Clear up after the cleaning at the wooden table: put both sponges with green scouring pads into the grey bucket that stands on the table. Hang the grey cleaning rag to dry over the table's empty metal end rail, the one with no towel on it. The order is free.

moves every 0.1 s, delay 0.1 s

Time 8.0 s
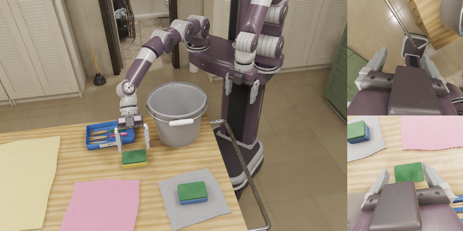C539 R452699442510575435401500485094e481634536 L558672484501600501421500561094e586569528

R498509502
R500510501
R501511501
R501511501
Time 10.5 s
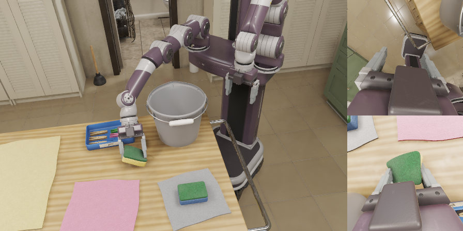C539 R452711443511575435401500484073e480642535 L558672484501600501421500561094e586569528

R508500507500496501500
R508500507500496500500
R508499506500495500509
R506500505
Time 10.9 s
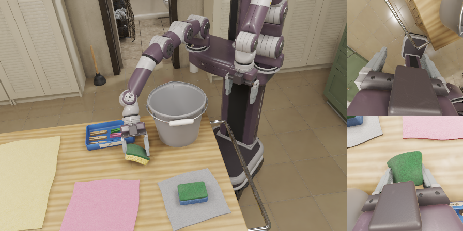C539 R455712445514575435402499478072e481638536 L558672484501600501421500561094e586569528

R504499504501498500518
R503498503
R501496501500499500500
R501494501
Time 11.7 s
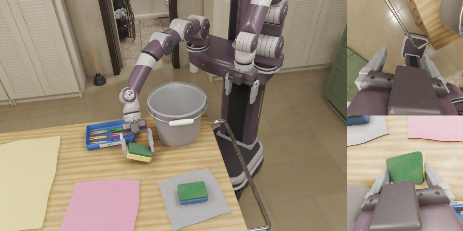C539 R456708446516575436403499475092e481634536 L558672484501600501421500561094e586569528

R496488507
R494491513
R491494517
R490497518
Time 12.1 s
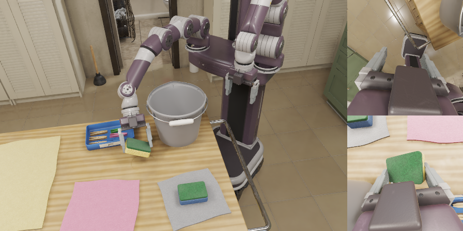C539 R454704450516575436403499475092e479628539 L558672484501600501421500561094e586569528

R491500517e492489506 Le499501499
R493501513
R496501508
hold
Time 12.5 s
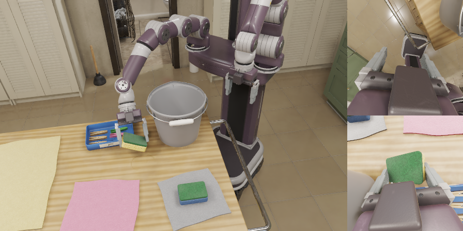C539 R451704456516575436403499475092e477625541 L558672484501600501421500561094e586570528

hold
hold
R499489502500498502492
R497478503501496505500
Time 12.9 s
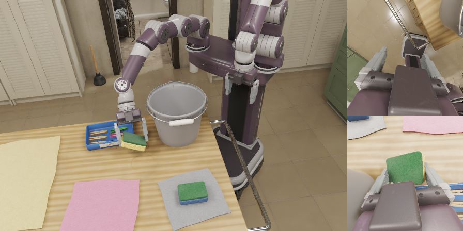C539 R450702456516576436403498474085e477624541 L558672484501600501421500561094e586570528

R495465503502494507500
R495456504502491509500
R496450506502490511500
R499449507503490511500
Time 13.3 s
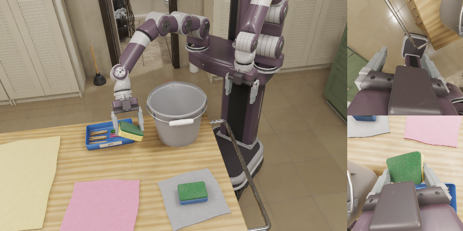C539 R448683458512580441409485461085e479614544 L558672484501600501421500561094e586570528

R504448509503490511500
R509449511503490511500
R516452514504489511500
R522456517504488511500
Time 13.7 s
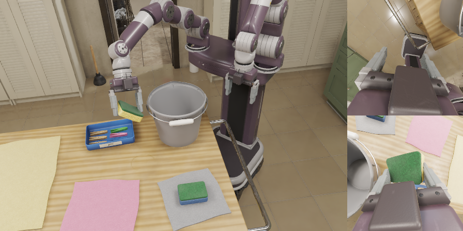C539 R451664462508584446418475449085e485600549 L558672484501600501421500561094e586570528

R528465519505488511500
R533474521506488511500
R535487522507487510500
R535499523508487509500
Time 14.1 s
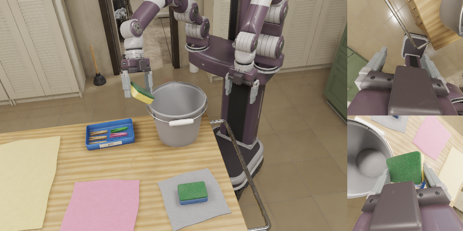C539 R464653469504588453433467433085e496588555 L558672484501600501421500561094e586570528

R533510521509488509500
R530516518509489508500
R524516514507491506500
R517513510505494504500
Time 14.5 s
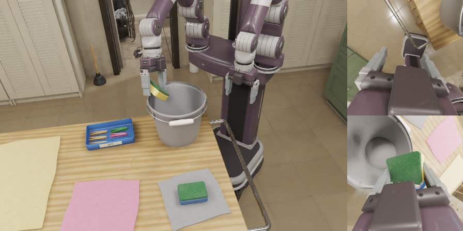C539 R477659476500593464449469420085e503583558 L558672484501600501421500561094e586570528

R509507506503496502500
R503502503
R501499502500500500500
hold
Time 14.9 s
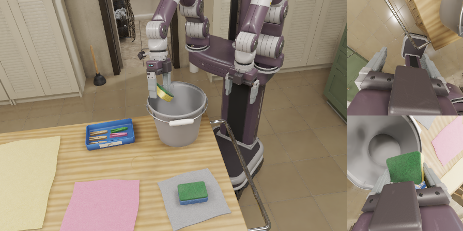C539 R479661478499594467452470417085e504583558 L558672484501600501421500561094e586570528

R500499501
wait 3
R500499501
hold
hold
R506509504502497503500
R512520508505494505500
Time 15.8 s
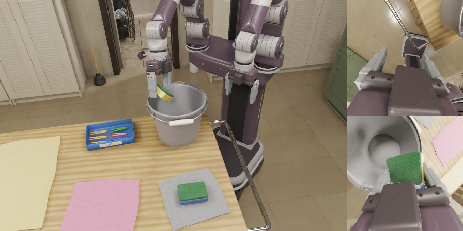C539 R479661478499594467452470417085e505583557 L558672484501600501421500561094e586570528

R515530509507491507500
R515536508508489508500
R513541506509488509500
R510542504509489510500
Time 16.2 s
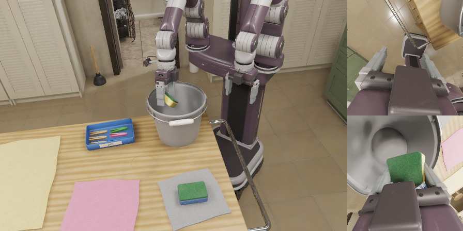C539 R485675481493597477468476408085e508587551 L558672484501600501421500561094e586570528

R508542503508489509500
R508542503508489509500
R507538503508490508500
R506532502506491507500
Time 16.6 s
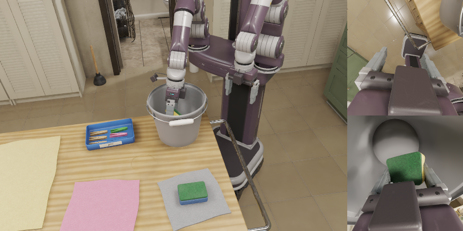C539 R489694482483598489487486402085e511597542 L558672484501600501421500561094e586570528

R505522501504493505500
R503514501503496504509
R501507502
hold
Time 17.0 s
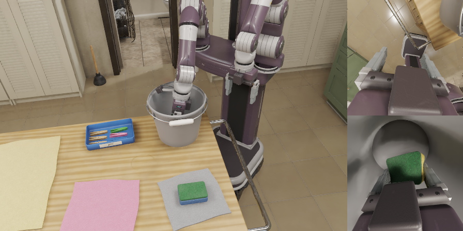C539 R491703482477597493496492400094e513602538 L558672484500600501421500561094e586570528

hold
hold
hold
R500494501499503499500 L495502489498502502500
